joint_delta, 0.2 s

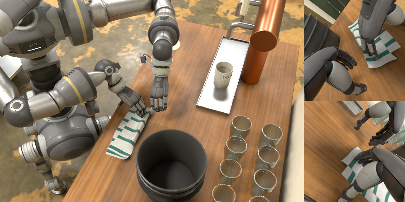R joints 98 -12 -92 96 -133 78 -115, 455 271 917, -3 -5 -100, 70 71 -6, 81, tips 13 -10 103, 18 89 104, 3 90 105, -11 90 103, -24 88 86. L joints -42 83 60 125 86 -56 -14, 502 361 953, 3 14 -99, -77 64 7, 45, tips 12 -11 105, 17 -68 106, 4 -68 105, -11 -68 102, -23 -70 92. Torso joints 187. Camera 1209 34 1869, -60 25 -76, 41 91 -1

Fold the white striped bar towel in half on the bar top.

R504496503501505513509500t500500500i500500500m500502500r500499500l500499501 L500499499507494500507500t500500500i500500500m500500500r500499500l500500500
